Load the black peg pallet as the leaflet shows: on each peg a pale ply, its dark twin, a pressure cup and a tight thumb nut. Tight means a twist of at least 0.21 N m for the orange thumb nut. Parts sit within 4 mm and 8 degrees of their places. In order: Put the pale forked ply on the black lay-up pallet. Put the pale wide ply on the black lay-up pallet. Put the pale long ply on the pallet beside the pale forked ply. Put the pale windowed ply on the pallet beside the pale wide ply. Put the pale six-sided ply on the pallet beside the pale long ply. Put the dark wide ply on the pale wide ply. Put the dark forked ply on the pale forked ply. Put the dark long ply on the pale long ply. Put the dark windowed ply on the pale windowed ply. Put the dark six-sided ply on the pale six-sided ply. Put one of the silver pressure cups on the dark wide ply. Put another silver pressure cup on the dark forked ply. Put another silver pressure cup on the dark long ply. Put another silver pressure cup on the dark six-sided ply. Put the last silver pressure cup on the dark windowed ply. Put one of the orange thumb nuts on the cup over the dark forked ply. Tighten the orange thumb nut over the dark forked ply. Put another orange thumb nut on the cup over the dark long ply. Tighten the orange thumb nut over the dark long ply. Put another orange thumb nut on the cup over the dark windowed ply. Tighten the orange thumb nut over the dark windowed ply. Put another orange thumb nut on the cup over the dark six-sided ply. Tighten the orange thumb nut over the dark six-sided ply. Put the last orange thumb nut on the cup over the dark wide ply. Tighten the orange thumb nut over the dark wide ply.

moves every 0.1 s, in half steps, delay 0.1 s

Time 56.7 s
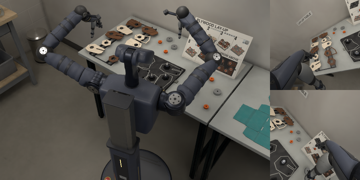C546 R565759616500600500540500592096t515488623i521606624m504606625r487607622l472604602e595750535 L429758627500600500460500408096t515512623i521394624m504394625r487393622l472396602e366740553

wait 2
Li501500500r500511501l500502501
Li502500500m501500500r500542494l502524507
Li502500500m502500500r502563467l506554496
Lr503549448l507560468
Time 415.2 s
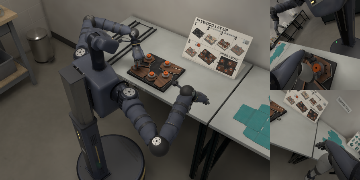C546 R571802499500600500579500561096t515488623i521606624m504606625r487607622l472604602e514768414 L490825616500600500488500599023t516474624i524435626m506436625r490458557l478458551e414761660

L498500498500600500500e587500484
L496500498500590500500
L496500500502572500500
L496500500502554500500t496470489i497517494m500509496r500499499e545494484
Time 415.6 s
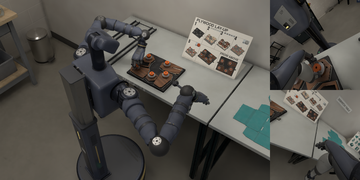C546 R571802499500600500579500561096t515488623i521606624m504606625r487607622l472604602e514767414 L491825616501600499556501583022t520474624i524435626m505438624r490458557l478458551e433762657

L496500502502532500500
L496498502502514502500
Lt494471489m501509496
L496500502500500500500
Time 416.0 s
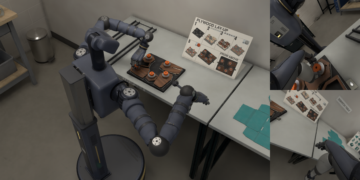C546 R571802499500600500579500561096t515488623i521606624m504606625r487607622l472604602e514767414 L490825616500600499572501570022t520473624i523435626m505438624r490457556l478458550e439761655

Lt493471489
hold
L498500502502506500500
L496500500502524500500t493471489
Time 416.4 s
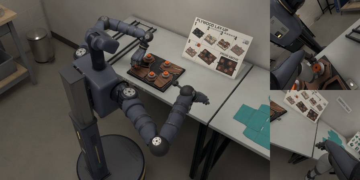C546 R571802499500600500579500561096t515488623i521606624m504606625r487607622l472604602e514767414 L490825616500600499573501569023t519473624i523435626m505438624r490457556l478458550e439762655

L496500500502540500500
L496500502500540500500t492471489i499517494
L496500502500530500500
hold
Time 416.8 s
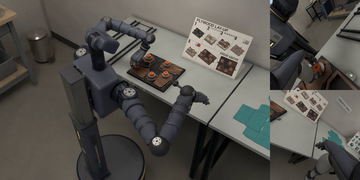C546 R571802499500600500579500561096t515488623i521606624m504606625r487607622l472604602e514767414 L490825616500600499588501548022t519474624i524435626m505438624r490457556l478458550e444762653

Lt491471489
hold
hold
L496498502502522500500e510488494
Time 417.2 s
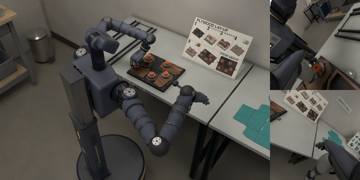C546 R571802499500600500579500561096t515488623i521606624m504606625r487607622l472604602e514767414 L490825616500600499588501547022t517474624i525435625m506437625r490457556l478458550e444762653

L496498502502542498500
L496500502502542500500
L496500502500534500500
L496500502500520500500
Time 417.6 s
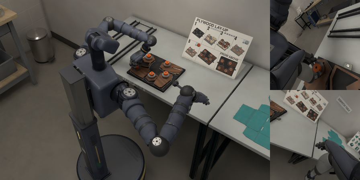C546 R571802498500600500579500561096t515488623i521606624m504606625r487607622l472604602e514768414 L490825616500600499597500524022t517474624i525435626m505438624r490457556l478458550e447761652

Lt491471489
hold
hold
Lt495485496i498509498m500505498
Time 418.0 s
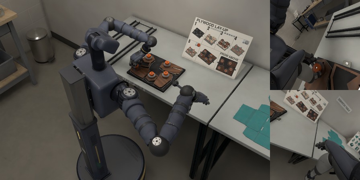C546 R571802499500600500579500561096t515488623i521606624m504606625r487607622l472604602e514768414 L490825616499600499598501519023t517474624i525435625m505438624r490457556l478458550e448761651

L498498502t501500500i500500501m500501500
Lt500501500i500498500m500498500
L498494504502500498500t499502500i500497500m500497500e500488498
L496472504t499503499i500496499m500496499e496460494
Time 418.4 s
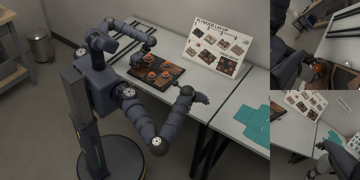C546 R571802499500600500579500561096t515488623i521606624m504606625r487607622l472604602e514768414 L490825616500600500598500519028t518477625i524433626m505435625r490457556l478458550e448760651

L494444506500496500500t499506500i500493500m500492500r500501502l500501501e488446495
L481426519500480500500t498513499i500486499m501483500r500503503l501502505e460454508
L462422540500462500500t498517500i500481500m501479501r500502506l500502504e429464521
L441436563500444500500i499486500r500501504l500502505e395480532
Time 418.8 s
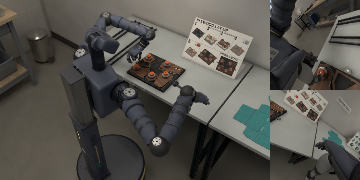C546 R571803498500600500579500561096t515488623i521606624m504606625r487607622l472604602e514768414 L486810621500600500594500533057t516489624i524418626m506418625r490460560l478460554e439750652

L423454579500430500500l500501504e371496534
L417462584500424500500r500500502l501501504e361506526
L419462582500422500500r500500502l501500502e364512514
L421462581500422502500r500500502l501500502e372518503
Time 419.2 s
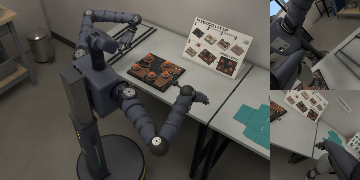C546 R571802499500600500579500561096t515488623i521606624m504606625r487607622l472604602e514768414 L470801636501600500567499574070t515496624i524411626m506411625r490460563l479461558e416750657

L421464581500424502500r500500502e380522493
L425466577500430500500r500500502
L433470567500438500500
L450476550500454502500r500500501
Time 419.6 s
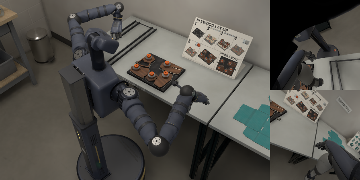C546 R571802499500600500579500561096t515488623i521606624m504606625r487607622l472604602e514768414 L451793655501600500512500599071t515496624i523411626m506411625r490460565l479461560e385756655

L469484533500470502500
L487492517502484502500
hold
L500500500500500500500
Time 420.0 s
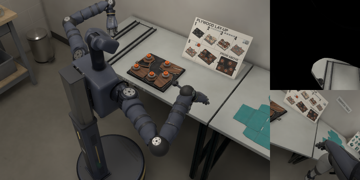C546 R571802499500600500579500561096t515488623i521606624m504606625r487607622l472604602e514768414 L447791660500600500497500600071t515496624i523411626m506411625r490460566l479461560e381759654

hold
hold
hold
hold
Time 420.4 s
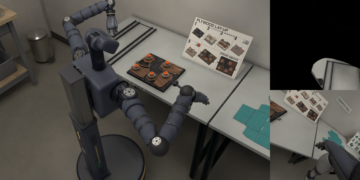C546 R571802499500600500579500561096t515488623i521606624m504606625r487607622l472604602e514768414 L447791660500600500497500600071t515496624i523411626m506411625r490460566l479461560e381759654

hold
hold
hold
hold
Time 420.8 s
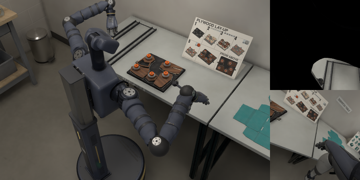C546 R571802499500600500579500561096t515488623i521606624m504606625r487607622l472604602e514768414 L447791660500600500497500600071t515496624i523411626m506411625r490460566l479461560e381759654

hold
